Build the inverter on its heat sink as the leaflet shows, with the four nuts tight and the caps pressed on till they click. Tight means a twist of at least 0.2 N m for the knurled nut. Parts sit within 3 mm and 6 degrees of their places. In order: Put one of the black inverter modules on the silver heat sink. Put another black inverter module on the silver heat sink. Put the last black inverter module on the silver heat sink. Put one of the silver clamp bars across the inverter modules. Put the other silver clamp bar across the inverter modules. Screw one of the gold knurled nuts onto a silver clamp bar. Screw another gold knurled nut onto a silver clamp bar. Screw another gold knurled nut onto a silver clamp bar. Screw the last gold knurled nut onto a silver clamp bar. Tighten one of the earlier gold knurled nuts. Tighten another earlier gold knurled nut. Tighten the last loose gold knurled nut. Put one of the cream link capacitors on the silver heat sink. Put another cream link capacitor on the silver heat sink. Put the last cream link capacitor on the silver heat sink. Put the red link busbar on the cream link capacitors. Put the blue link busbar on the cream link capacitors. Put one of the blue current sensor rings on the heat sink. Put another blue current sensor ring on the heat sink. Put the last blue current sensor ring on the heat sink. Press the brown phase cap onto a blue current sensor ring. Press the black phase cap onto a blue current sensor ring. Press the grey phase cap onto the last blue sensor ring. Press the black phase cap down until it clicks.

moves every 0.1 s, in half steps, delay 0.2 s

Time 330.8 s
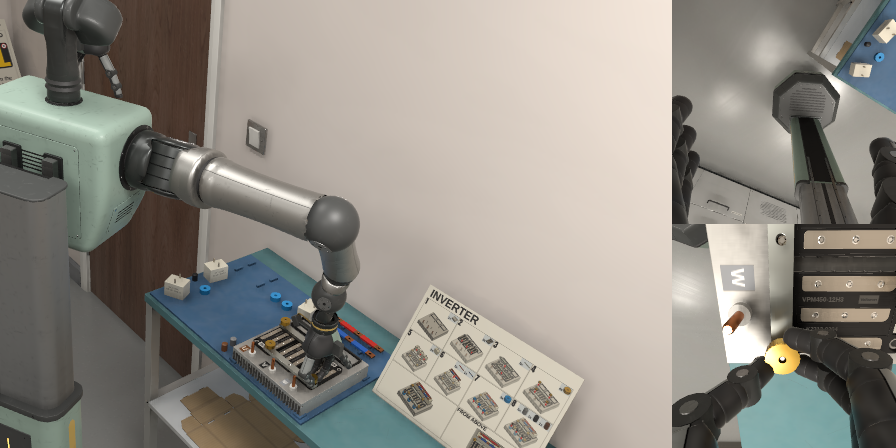C529 R526785582500600500571500570012t500484644i523509646m500514647r477591639e516656533 L368670701499600500594500467126t500576645i523426647m500426647r477426647e300598671

Ri500484492r500496502
Rr500495503
hold
Rr500496502
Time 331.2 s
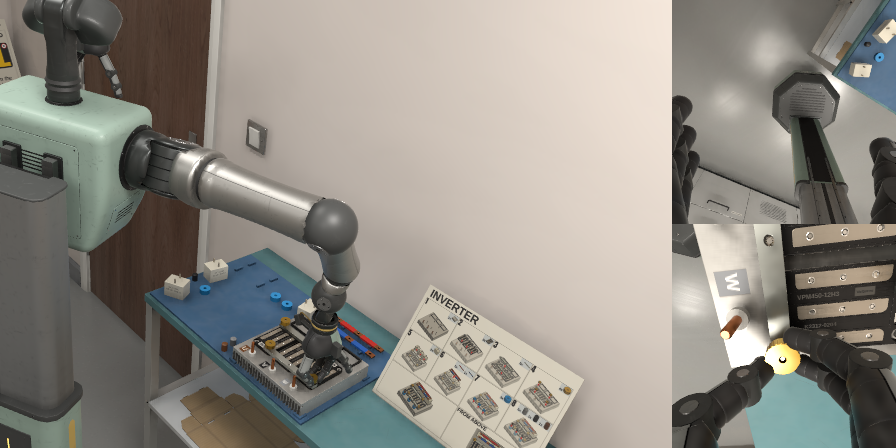C529 R526785582500600500573500568012t500484644i523509646m500514646r477586641e516656533 L368670701499600500594500467126t500576645i523426647m500426647r477426647e300598671

hold
R498494500
Rr500498501
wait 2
R496494497500516500500
R496494497500528500500
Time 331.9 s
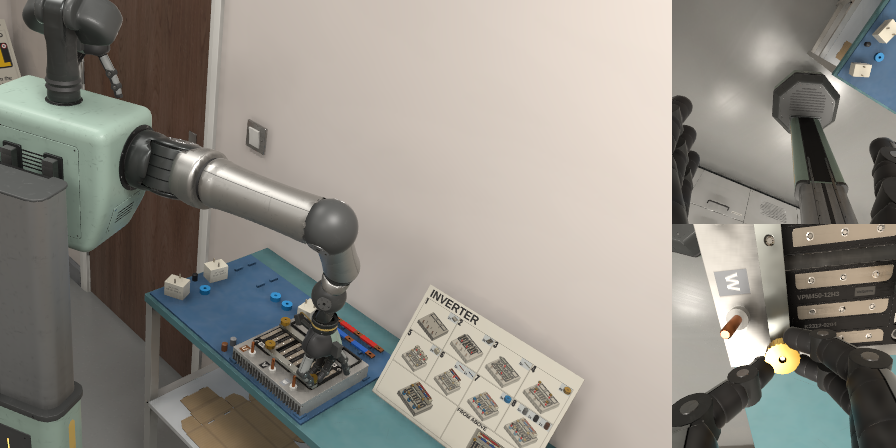C529 R526784582500600500573500568012t500484644i523509646m500514646r477581644e516656533 L368670701499600500594500467126t500576645i523426647m500426647r477426647e300598671

R496494497500532498500
R496494497500532498500
R496494497500522500500
hold
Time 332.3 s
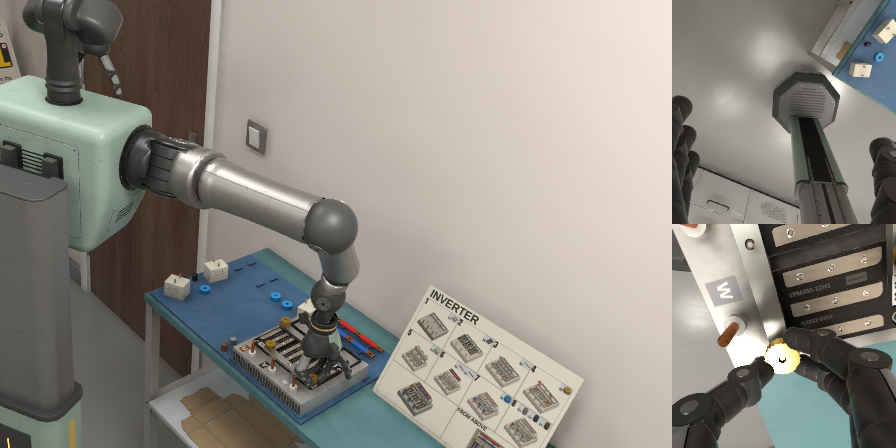C529 R526784582500600500586500551012t500484644i523509646m500514646r477581644e516656532 L368670701499600500594500467126t500576645i523426647m500426647r477426647e300598671

hold
R496494497500514500500
R496494497500528500500
R496494497500534500500
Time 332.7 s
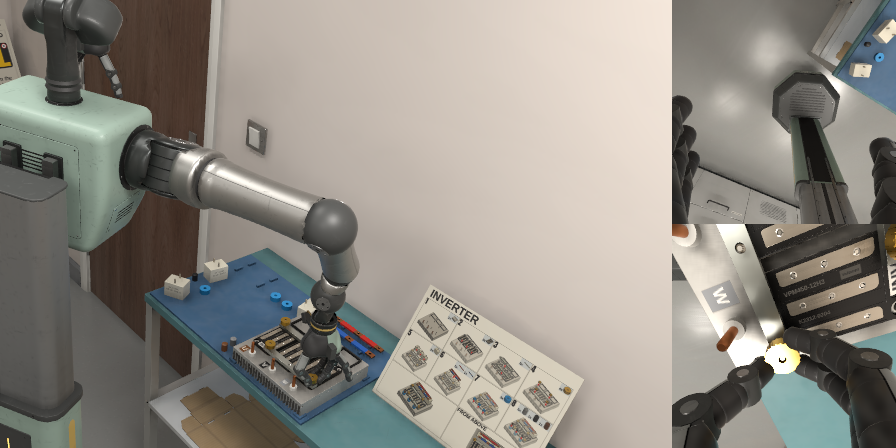C529 R526784582500600500589500545012t500484644i523509646m500514646r477581644e516656532 L368670701499600500594500467126t500576645i523426647m500426647r477426647e300598671

R496494497500532498500
R496494497500522498500
hold
hold
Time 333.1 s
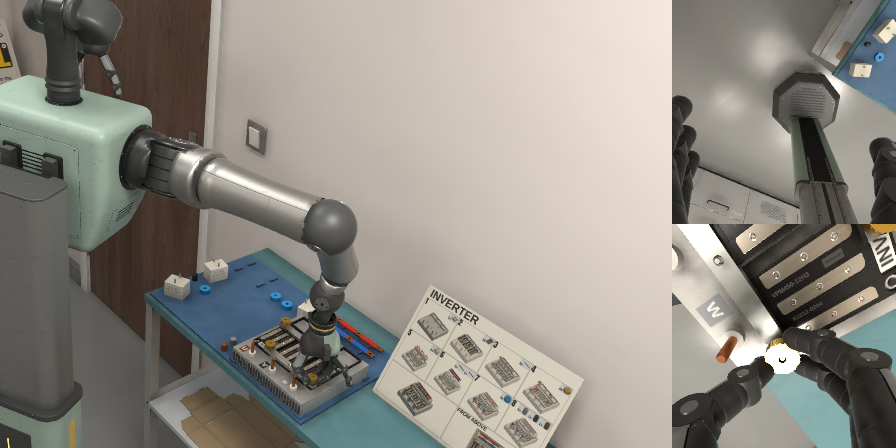C529 R525784582500600500596500526012t500484644i523509646m500514646r477581644e516656532 L368670701499600500594500467126t500576645i523426647m500426647r477426647e300598671

Rt500518492i500489495m500483493r500499500
Rt500506498i500496499m500494498
Rt500499500i500501500m500501500r500501500
R498496498r500501500
Rt500500499i500501499
Rt500500499m500500499
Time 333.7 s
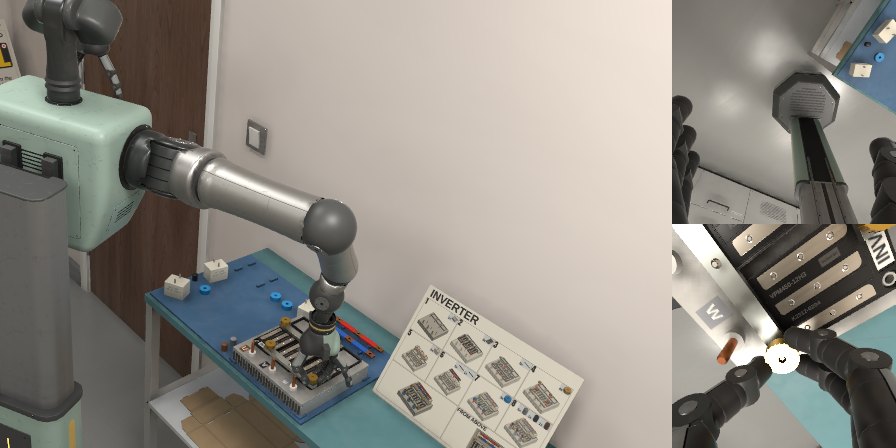C529 R525784582500600500597500526017t500482645i523510646m500516647r477581644e516656532 L368670701499600500594500467126t500576645i523426647m500426647r477426647e300598671

Rt500498500i500503500m500502500
Rt500494500i500509500m500506500r500507496
Rt500494500i500512500m500505500r500512493
Rr500516489
Rt500499500i500504501r500514490
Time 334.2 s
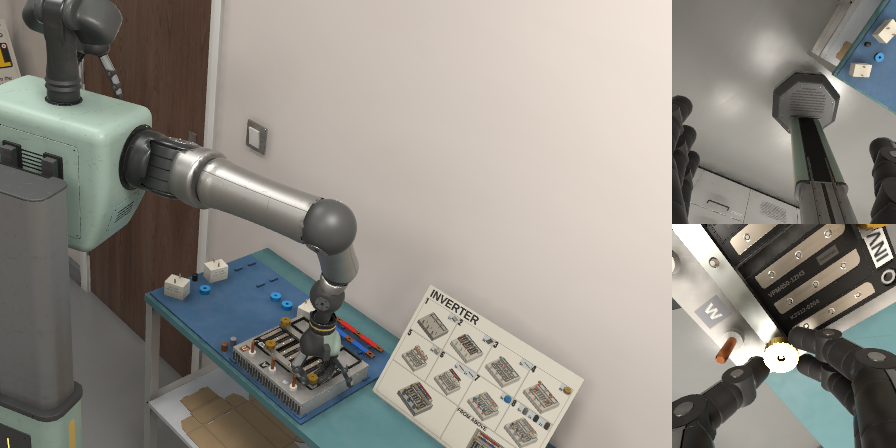C529 R525784581500600500597500525024t500478645i523516646m500519647r477584642e516656532 L368670701499600500594500467126t500576645i523426647m500426647r477426647e300598671

Rt500501500
Rr500506495
Ri500499500
hold
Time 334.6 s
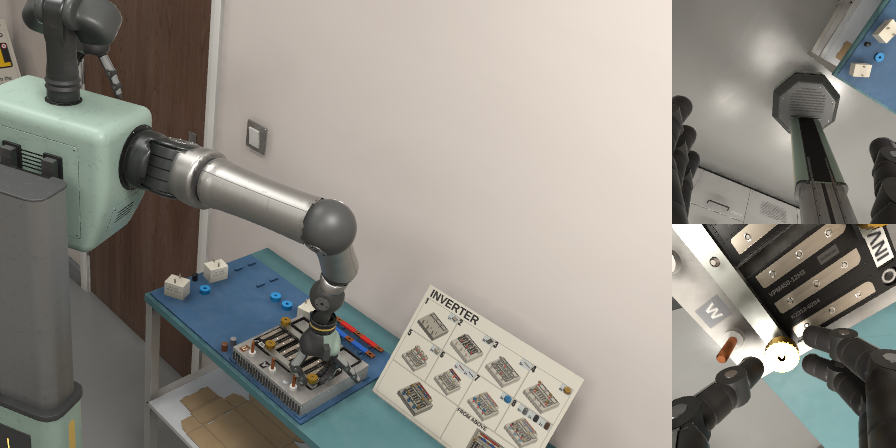C529 R525784581500600500597500525028t500476645i523522647m500521647r477601631e516656532 L368670701499600500594500467126t500576645i523426647m500426647r477426647e300598671

hold
R496494499r500502498
R498486500500498500500
R500478502500496500500
R502470513500482500500
R509466528500464500500t500498500i500502500m500502500
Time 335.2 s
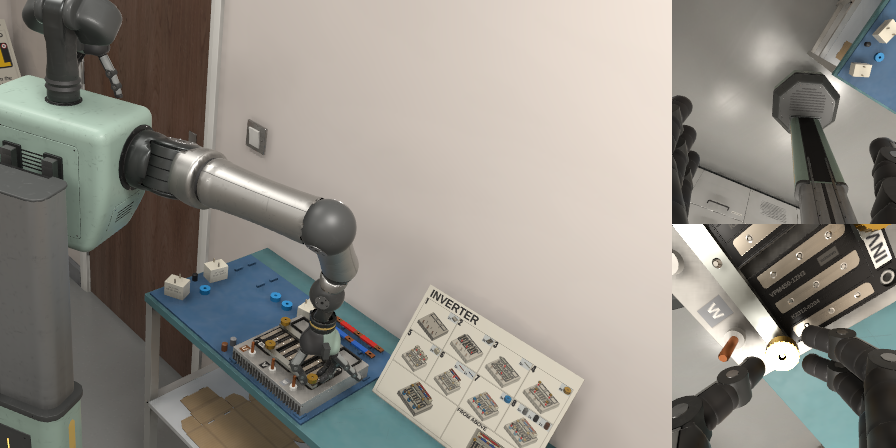C529 R525782582500600500597500526027t500477645i523522647m500521647r477601631e515656531 L368670701499600500594500467126t500576645i523426647m500426647r477426647e300598671

R515472546500444502500
R520480561500426502500
R525488570500414500500
R526496573500410500500
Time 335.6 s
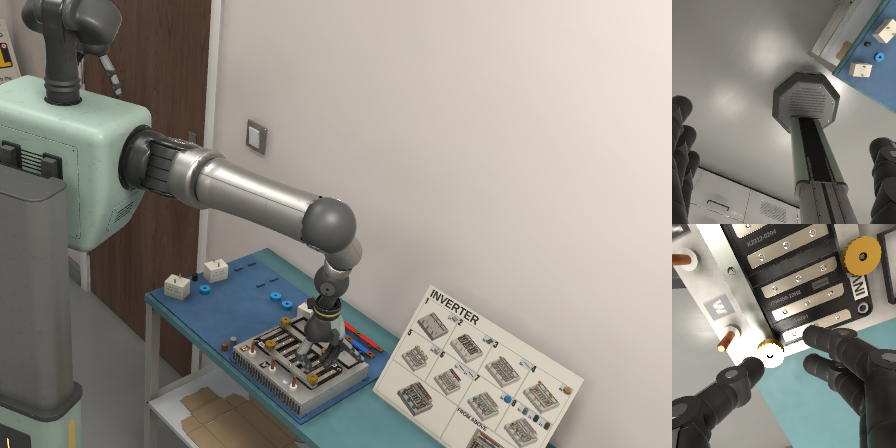C529 R528776589500600500583500556030t500475645i523523647m500523647r477601631e518656535 L368670701499600500594500467126t500576645i523426647m500426647r477426647e300598671

R521502566500418500500
R516506552500434500500
R509506535500454500500
R505504517500474500500
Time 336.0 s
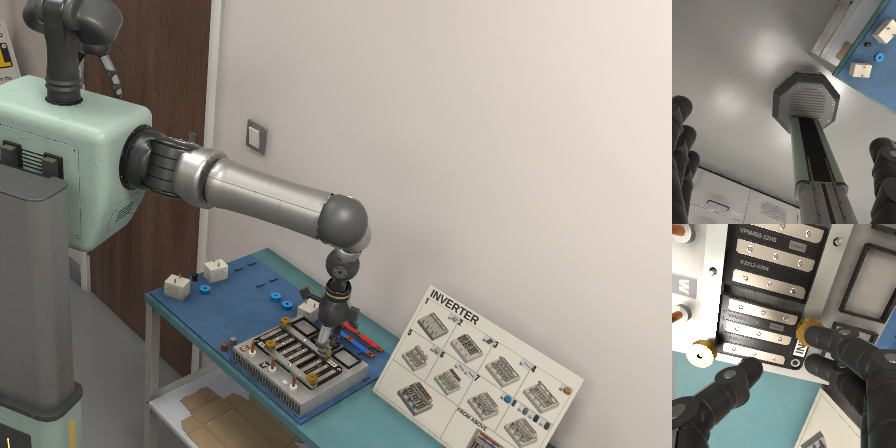C529 R534776605500600500533500594031t500475645i523524647m500523647r477601631e523660547 L368670701499600500594501467126t500576645i523426647m500426647r477426647e300598671

R501502506500488500500
R498500502
hold
hold
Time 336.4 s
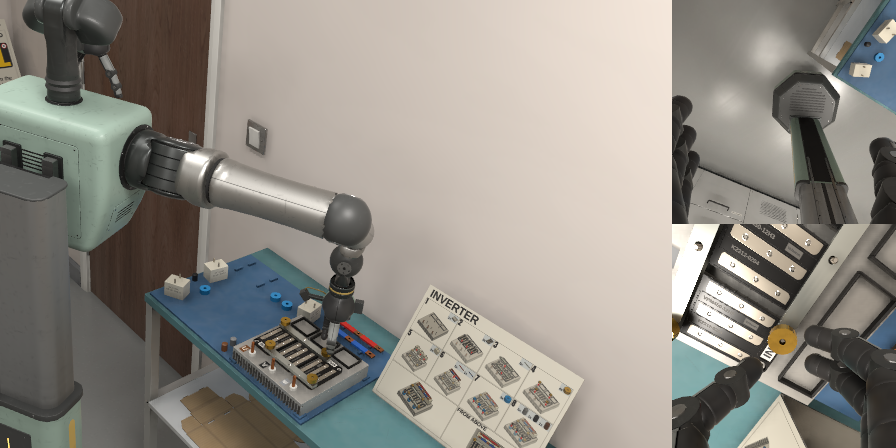C529 R535777609500600500515500599031t500475645i523524647m500523647r477601631e524662550 L368670701499600500594500467126t500576645i523426647m500426647r477426647e300598671

hold
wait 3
R496506497t500501500i500499500m500499500r500502498
R496516497t500505499i500496499m500496499r500500499
R496520499t500502500i500498500m500498500r500502498
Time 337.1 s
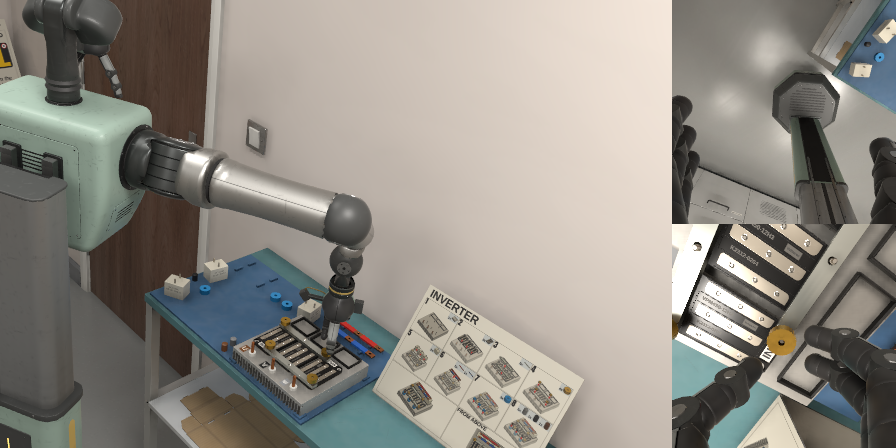C529 R535778609500600500516500599031t500475645i523524647m500523647r477601631e524662550 L368670701499600500594500467126t500576645i523426647m500426647r477426647e300598671

R498520498t500504499i500497499m500497499r500502498
R498518498t500500501i500500501m500501500r500503498
R496512499i500500501m500501500
R496506499t500499500i500501500r500503497
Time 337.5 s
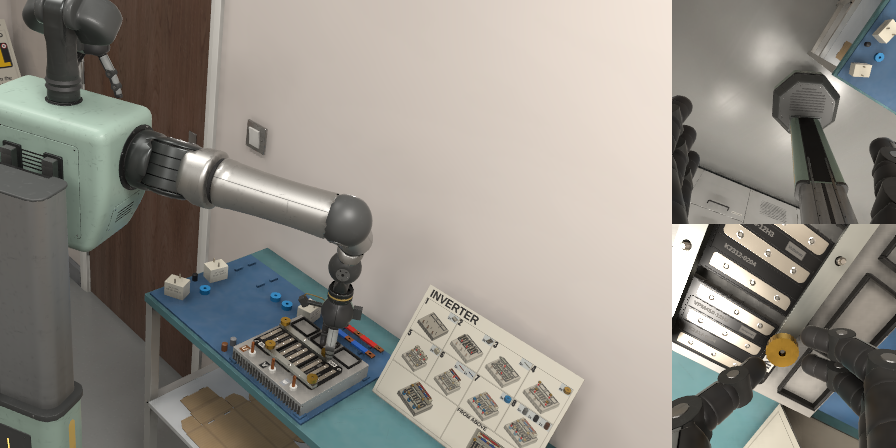C529 R535783608500600499516501599025t500478645i523521646m500520646r477600632e525663552 L368670701499600500594500467126t500576645i523426647m500426647r477426647e300598671

hold
hold
Rt500502500i500498500m500499500
Rt500505500i500495500m500496500
hold
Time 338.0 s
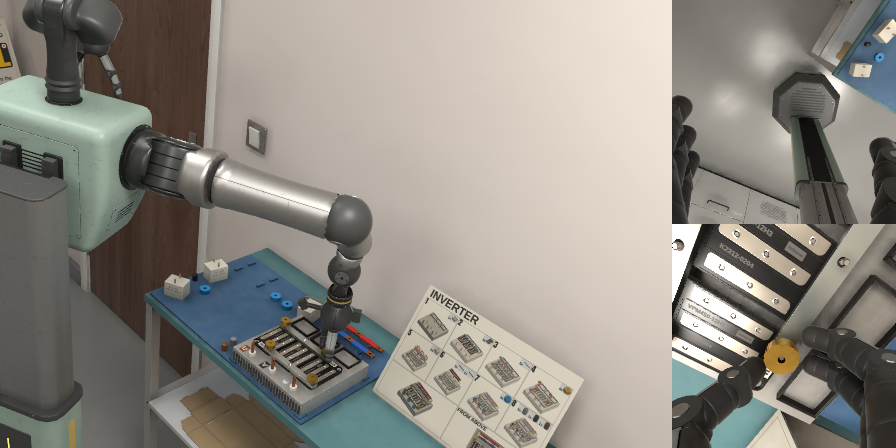C529 R535784609500600500516500599026t500477645i523521646m500521646r477602629e525664553 L368670701499600500594500467126t500576645i523426647m500426647r477426647e300598671

Rt500505500i500495500m500496500
Rt500502500i500495500m500496500
Rt500499500i500495500m500496500
Ri500495500m500496500
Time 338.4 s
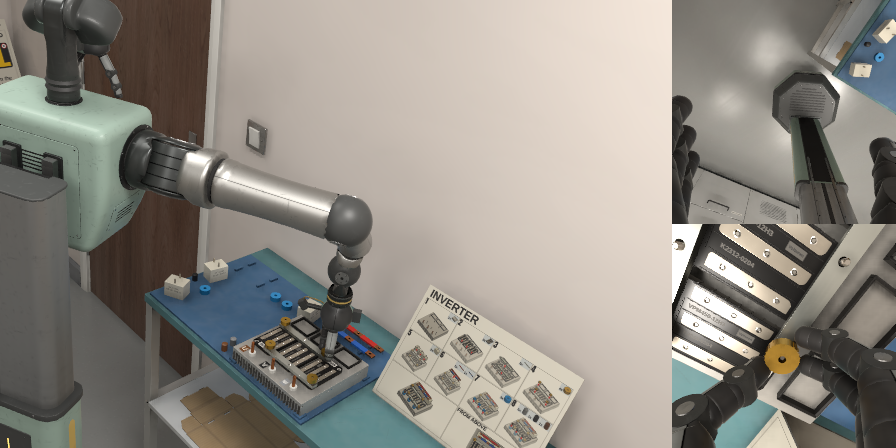C529 R535784608500600500516500599018t500481645i523515647m500517646r477603629e525664553 L368670701499600500594500467126t500576645i523426647m500426647r477426647e300598671

Ri500495500m500501500
Ri500495500
Rt500506498i500497498m500496499r500499501
Rt500516494i500490495m500488496r500495504
Rt500517494i500489495m500487496r500494505
Rt500516493i500489495m500488495r500494505
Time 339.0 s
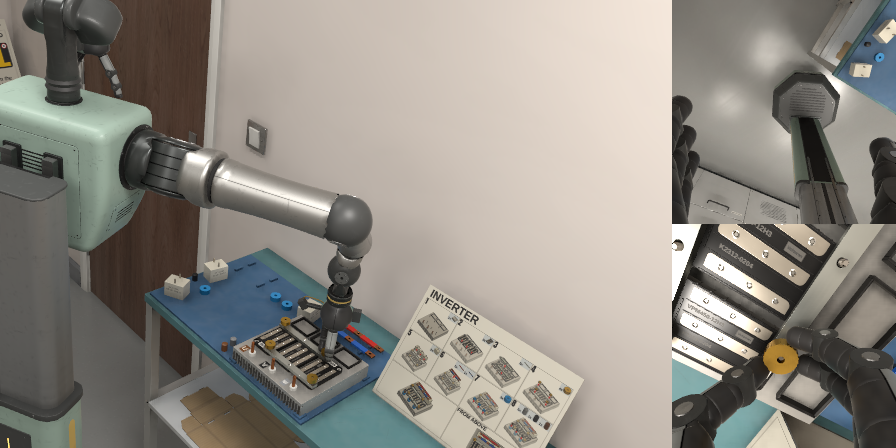C529 R535784609500600500516500599015t500482644i523510646m500515646r477601630e525664553 L368670701499600500594500467126t500576645i523426647m500426647r477426647e300598671

R498496500500502498500t500516493i500488495m500487495r500494505
R496496497500516498500t500516493r500494505
R497496495500532500500r500493505
R497498495500540500500r500493504
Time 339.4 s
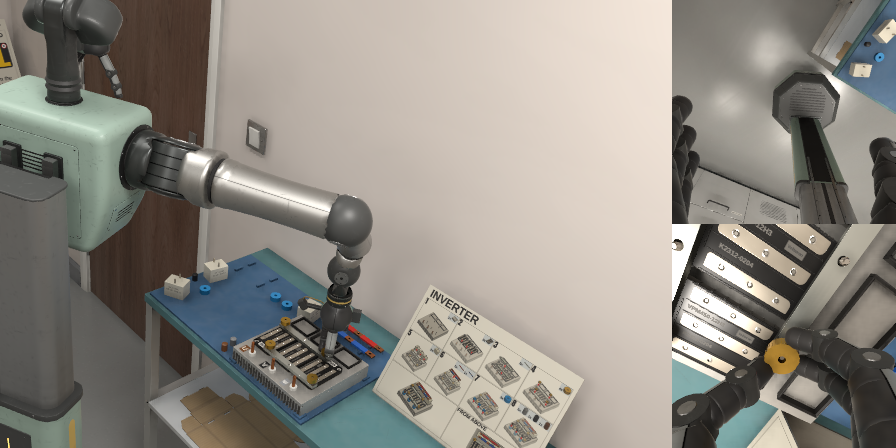C529 R535784608500600500521500598013t500483644i523510646m500514646r477594636e525664552 L368670701499600500594500467126t500576645i523426647m500426647r477426647e300598671

R497496495500540500500
R497496495500540498500m500486495r500494503
R497498495500540498500r500493504
R497496495500540500500
